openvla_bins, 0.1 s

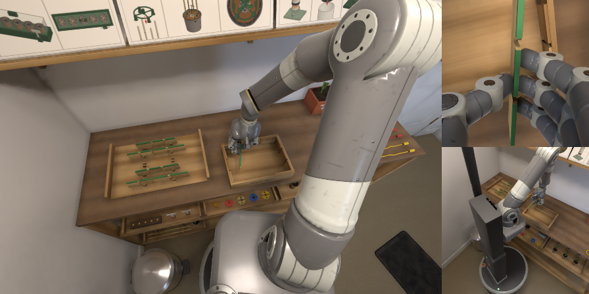R 88 -6 879, -7 52 85, -100 -9 -2, 0, tips 0 -12 175, 30 10 178, 0 10 178, -30 10 178. Base. Head 5 58. Camera 885, 0 -53 -85

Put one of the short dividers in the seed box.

142 128 129 128 123 120 0 128 128 128 128 128 128 128 128 128 128 128 128 128 128 128 128 128
